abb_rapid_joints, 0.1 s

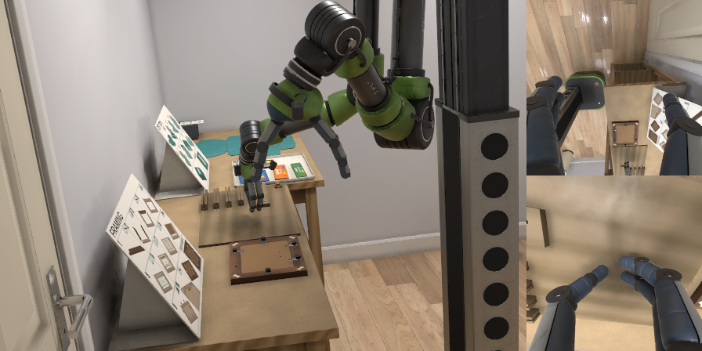R joints 11 -3 80 -39 -63 -103, 434 -353 855, 0 1 -100, -27 96 1, 14, tips 0 -16 146, 12 15 147, -12 15 147. L joints 54 6 129 37 -108 137, 358 497 1192, 2 2 -100, 99 -14 2, 126, tips 0 75 145, 12 -74 147, -12 -74 147. Torso joints 828. Base. Camera 451 1565 1502, -3 -96 -28, -99 6 -11
T_ROB_R: MoveAbsJ [11.3,-3.3,80.2,-39.4,-62.6,-102.9], vmax, fine, tool0;
T_ROB_R: g_MoveTo 14.1;
T_ROB_R: Set_thumb [0.0,-16.3,145.7];
T_ROB_R: Set_index [11.5,14.8,146.6];
T_ROB_R: Set_middle [-11.5,15.0,146.6];
T_ROB_L: MoveAbsJ [54.4,5.9,128.8,37.1,-107.6,137.4], vmax, fine, tool0;
T_ROB_L: g_MoveTo 126.1;
T_ROB_L: Set_thumb [0.0,75.2,145.4];
T_ROB_L: Set_index [11.5,-74.1,146.5];
T_ROB_L: Set_middle [-11.5,-74.1,146.5];
Set_torso [827.8];
Set_base [0.0,0.0,0.0];

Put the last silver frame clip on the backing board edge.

T_ROB_R: MoveAbsJ [20.8,-1.6,78.1,-37.2,-55.4,-112.8], vmax, fine, tool0;
T_ROB_R: g_MoveTo 14.3;
T_ROB_R: Set_thumb [0.0,-16.2,145.8];
T_ROB_R: Set_index [11.5,15.1,146.7];
T_ROB_R: Set_middle [-11.5,14.5,146.5];
T_ROB_L: MoveAbsJ [54.3,5.8,128.9,37.1,-107.6,137.4], vmax, fine, tool0;
Set_base [0.0,-0.1,0.0];
